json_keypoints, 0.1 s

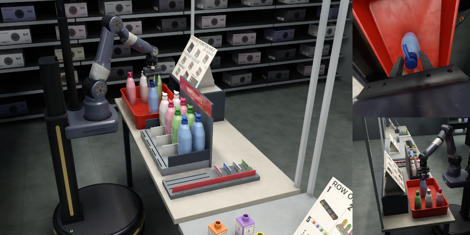R 441 175 993, 0 0 -100, -99 -11 0, 44. Base. Camera -111 -1963 1799, 29 86 -43, 95 -32 -1
{"arm": {"points": [441.2, 174.3, 1112.6, 473.0, 178.2, 992.6, 409.5, 171.2, 992.6]}, "base": [0.0, 0.0, 0.000]}

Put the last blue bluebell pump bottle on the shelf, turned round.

{"arm": {"points": [441.3, 174.5, 1112.8, 459.3, 176.9, 992.9, 423.4, 172.9, 992.8]}, "base": [0.1, 0.2, 0.000]}
